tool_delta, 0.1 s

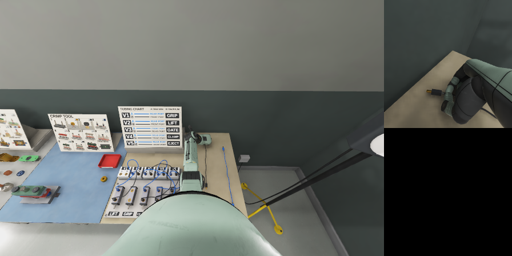R 98 905 649, -6 93 37, 99 0 15, 0, tips 23 47 128, 25 61 130, 8 53 83, -13 49 75. Base. Head 0 49. Camera 903, 0 75 66, 100 0 0

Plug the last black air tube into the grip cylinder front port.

R500500499t503521487i505480485m500500496r500500498 B500500500
